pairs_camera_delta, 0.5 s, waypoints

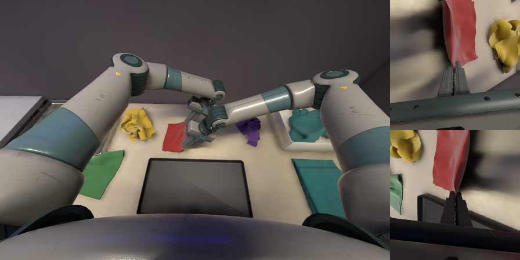R -47 74 699, -52 47 71, 85 32 41, 4. L -43 -46 782, -52 47 71, -85 -31 -42, 4. Base. Camera 683, 0 -56 -83

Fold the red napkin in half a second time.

R: position x=+72 y=+19 z=+24 rotation rx=+0.5 ry=-7.5 rz=+5.1 grip=+1 | L: position x=+72 y=+18 z=+24 rotation rx=+0.6 ry=-7.4 rz=+5.4 grip=+2 | base forward=+0 left=+0 turn_left=+0.0
